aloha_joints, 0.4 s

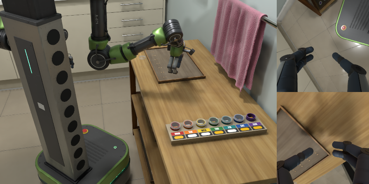R joints 59 -12 129 36 -98 123, 293 -456 840, -2 -2 -100, -99 -16 2, 43, tips 0 -31 129, 12 30 130, -12 30 130. L joints 8 -43 123 0 -99 0, 188 237 687, 34 5 -94, -93 -14 -34, 49, tips 0 34 146, 12 -33 147, -12 -33 147. Torso joints 577. Base. Camera -734 -982 1482, 67 49 -55, 58 -81 -3
[0.142, -0.757, 2.145, 0.000, -1.736, 0.005, 0.39, 0.000, 0.034, 0.146, 0.012, -0.033, 0.147, -0.012, -0.033, 0.147, 1.025, -0.204, 2.243, 0.623, -1.705, 2.141, 0.34, 0.000, -0.031, 0.129, 0.012, 0.030, 0.130, -0.012, 0.030, 0.130, 0.577, 0.000, 0.000, 0.000]

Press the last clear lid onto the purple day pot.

[0.143, -0.757, 2.145, 0.000, -1.736, 0.003, 0.39, 0.000, 0.034, 0.146, 0.012, -0.033, 0.147, -0.012, -0.033, 0.147, 0.623, -0.291, 2.308, 0.561, -1.600, 2.268, 0.34, 0.000, -0.031, 0.129, 0.012, 0.030, 0.130, -0.012, 0.030, 0.130, 0.577, 0.000, 0.000, 0.000]
